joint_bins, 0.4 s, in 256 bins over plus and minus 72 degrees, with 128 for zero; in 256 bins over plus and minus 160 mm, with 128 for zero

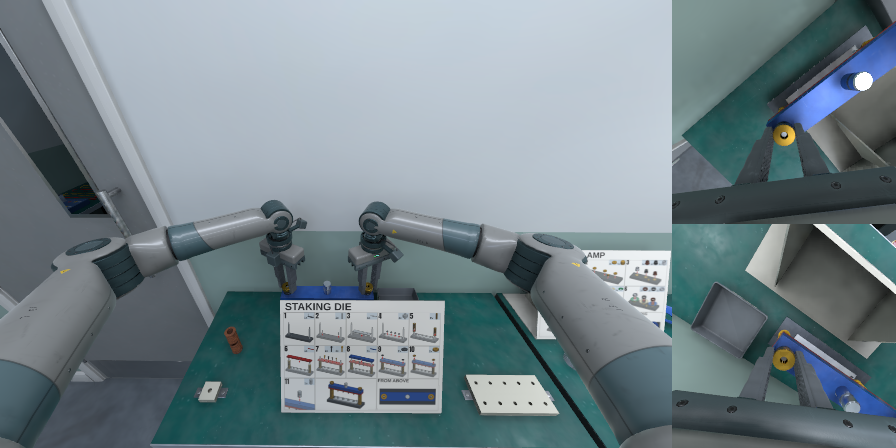R joints 79 25 -85 89 -101 89 -142, 652 -106 982, 1 0 -100, -44 90 -1, 33. L joints 79 29 -85 89 80 -89 -152, 659 150 983, 0 0 -100, -52 -86 0, 33. Torso joints 809. Base. Camera 146 0 1554, 84 -1 -55, -1 -100 0

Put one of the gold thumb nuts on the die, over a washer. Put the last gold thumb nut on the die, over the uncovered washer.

128 128 128 128 128 128 128 57 128 128 128 128 128 128 128 102 128 128 128 128
